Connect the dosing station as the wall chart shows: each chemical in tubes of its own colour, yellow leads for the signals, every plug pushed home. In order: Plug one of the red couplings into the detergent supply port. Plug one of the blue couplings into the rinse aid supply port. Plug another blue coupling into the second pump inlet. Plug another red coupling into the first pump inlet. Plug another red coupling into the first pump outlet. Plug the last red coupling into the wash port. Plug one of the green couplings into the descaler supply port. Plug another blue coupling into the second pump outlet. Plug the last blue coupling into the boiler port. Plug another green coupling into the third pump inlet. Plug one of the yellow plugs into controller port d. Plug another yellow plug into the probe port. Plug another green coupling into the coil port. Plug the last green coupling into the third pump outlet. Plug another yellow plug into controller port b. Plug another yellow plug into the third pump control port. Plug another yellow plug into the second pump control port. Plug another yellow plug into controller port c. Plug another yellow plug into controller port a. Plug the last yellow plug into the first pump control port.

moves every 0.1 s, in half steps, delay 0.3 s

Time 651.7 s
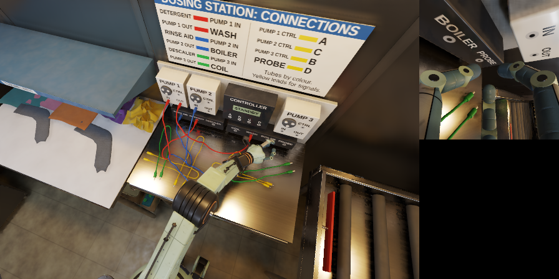C561 R574723359582528549555438444026t500479646i518510646m482510647e488644277

R548522478496528522500
R548526480498524524500
R544528484502520526500
R539530487504516528500
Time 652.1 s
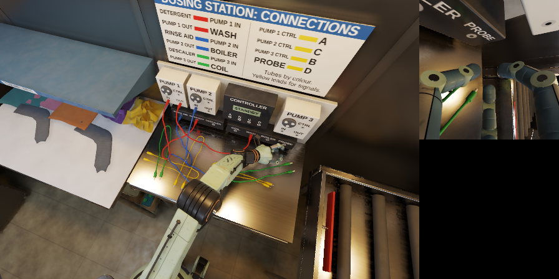C561 R584727353588539527547440435026t500479646i518510646m482510647e490649279

R531530491506512529500
R525532492510508529500
R516528495510504525500
R512528497506502519500
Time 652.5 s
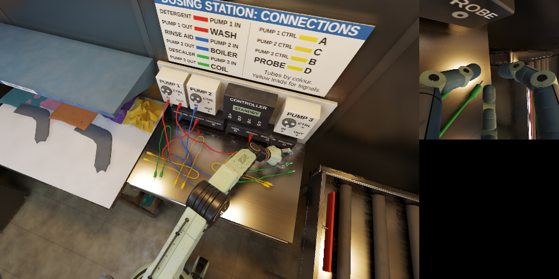C561 R594733349582556514547450427026t500479646i518510646m482510647e496656280

R506526501503500510500
R504526498501500506500
R502516498500500502500
hold
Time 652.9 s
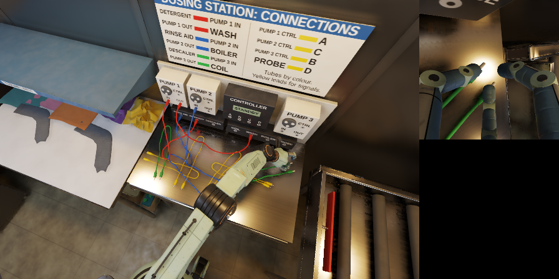C561 R598740348571569515552463423026t500479646i518510646m482510647e502662279

hold
hold
R500510500
R500520500500502500500
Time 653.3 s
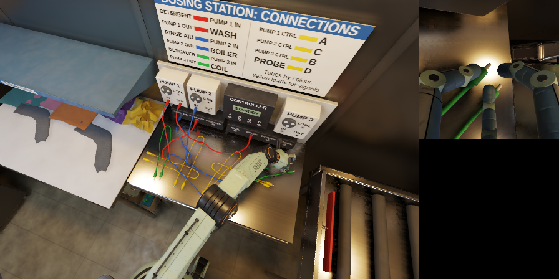C561 R598744348569571515553465423026t500479646i518510646m482510647e503664279

R500520500
R500516500
R500512498
R500508498
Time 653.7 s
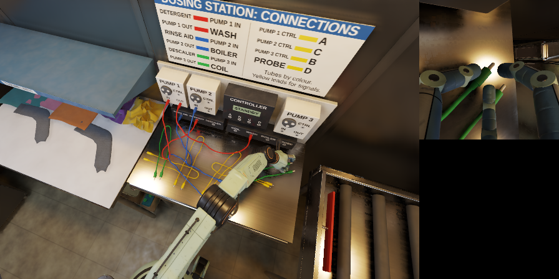C561 R598746348569571514552465422026t500479646i518510646m482510647e503665279

hold
Rt500499500
hold
Rt500499501
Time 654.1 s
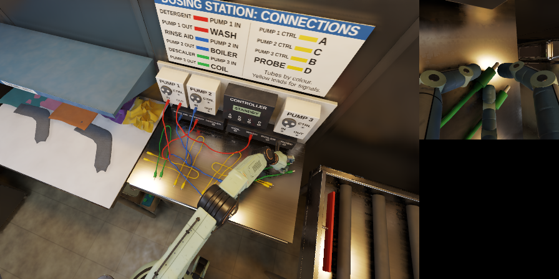C561 R598748348569571514552465422025t500480646i518510646m482510647e503667280

R500502500t500503501i496498500m505497500
R500504500t500504501
R500506500t500505500i496498500
R500506500t500504500i496498500m504498500
R500506500t500501499i498499499m504498498
R500508500t500503498i494497497m507495496
Rt500504497i494497496m509493494
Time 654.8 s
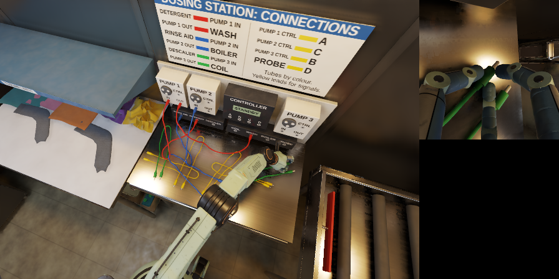C561 R598749348569571514552465422017t500484647i515508646m485509647e503667280

Rt500505498i494497497m508493495
hold
Ri498499499m506492496
hold
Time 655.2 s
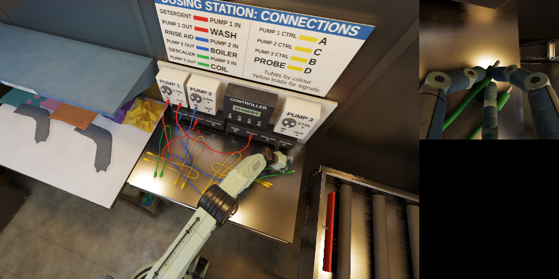C561 R598749348569571514552465422011t500486645i510506644m488509646e503667280

R502504498
R502492496500502500500
R503478490
R506466476502502498500t500504499i500500501m505492497
R507468462t500503499i502502502m503493498
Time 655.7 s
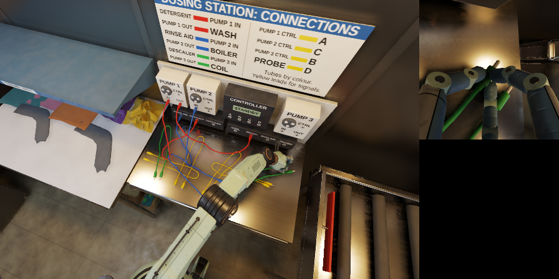C561 R598749348569571514552465422010t500486645i508505643m488509646e503667280

R510484459500504500500i501501501
R511500461498506502500i502501501m502495498
R509510471
R505512484498502502500
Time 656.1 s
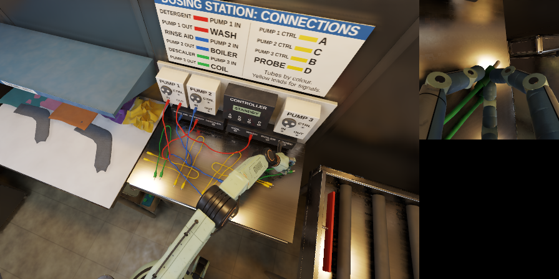C561 R599744343570570514551465421010t500485646i508505644m488508646e503660277

R503508492t500503499m503496498
hold
hold
hold
